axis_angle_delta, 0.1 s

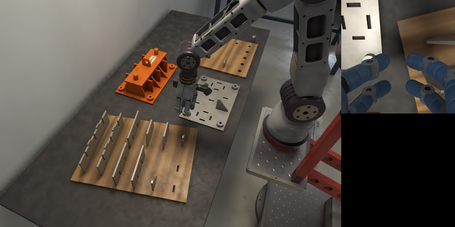R 678 115 113, -1 0 -100, 0 100 0, 18, tips 19 -17 146, 18 17 146, -18 17 146, -18 -17 146. Base. Camera 469 743 840, 26 -60 -75, -92 -40 0

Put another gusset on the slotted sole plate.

position: 0.0 0.0 0.0; gripper: 1.8; thumb: 0.0 0.0 0.0; index: 0.0 0.0 0.0; middle: 0.0 0.0 0.0; ring: 0.0 -0.1 0.0
base: 0.0 5.3 0.0
